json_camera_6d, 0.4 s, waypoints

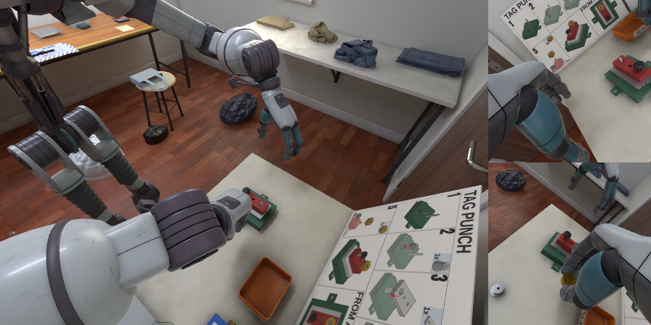R -35 158 539, -3 68 74, 55 -60 58, 16, tips 21 40 153, 34 77 155, 9 75 154. L 99 -59 719, -3 68 74, -67 -56 49, 97, tips 21 0 153, 30 -117 154, 6 -117 154. Base. Camera 607, 3 -67 -74
{"right": {"position": [-0.035, 0.158, 0.539], "rotation": [-0.833, -0.424, 0.355, 0.552, -0.602, 0.577], "gripper": 0.016, "thumb": [0.021, 0.040, 0.153], "index": [0.034, 0.077, 0.155], "middle": [0.009, 0.075, 0.154]}, "left": {"position": [0.099, -0.059, 0.719], "rotation": [-0.745, 0.475, -0.468, -0.667, -0.562, 0.489], "gripper": 0.097, "thumb": [0.021, 0.000, 0.153], "index": [0.030, -0.117, 0.154], "middle": [0.006, -0.117, 0.154]}, "base": [0.000, 0.000, 0.000]}

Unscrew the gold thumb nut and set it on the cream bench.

{"right": {"position": [-0.054, 0.214, 0.575], "rotation": [-0.787, -0.476, 0.393, 0.616, -0.566, 0.548], "gripper": 0.001, "thumb": [0.022, 0.057, 0.147], "index": [0.032, 0.068, 0.152], "middle": [0.009, 0.068, 0.151]}, "left": {"position": [0.099, -0.059, 0.719], "rotation": [-0.738, 0.484, -0.470, -0.674, -0.558, 0.484], "gripper": 0.097, "thumb": [0.022, 0.001, 0.153], "index": [0.030, -0.117, 0.154], "middle": [0.006, -0.117, 0.154]}, "base": [0.000, 0.000, 0.000]}
